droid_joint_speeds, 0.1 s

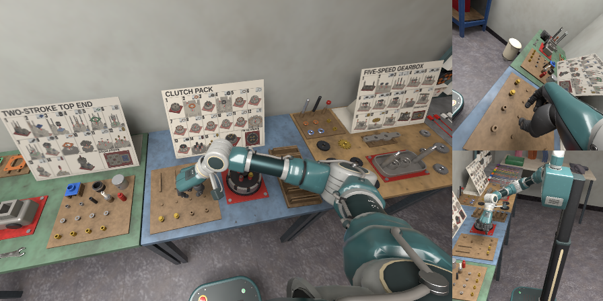R joints 45 33 -71 104 68 -57 -28, 421 46 906, 1 -1 -100, 5 100 -1, 13, tips 15 27 124, 15 67 126, 6 44 74, -10 40 66, -21 39 60. Torso joints 816. Base. Head -11 53. Camera 126 -17 1529, 59 -11 -80, -19 -98 0

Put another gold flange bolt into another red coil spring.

[-0.08, -0.44, -0.15, -0.11, -0.32, 0.04, 0.18, 0.87, 0.000, 0.000, 0.000, 0.000, 0.000, 0.000, 0.000, 0.000, 0.000, 0.000, 0.000, 0.000, 0.000, 0.000, 0.000, 0.000, 0.000, 0.000, 0.00, 0.00, 0.00]
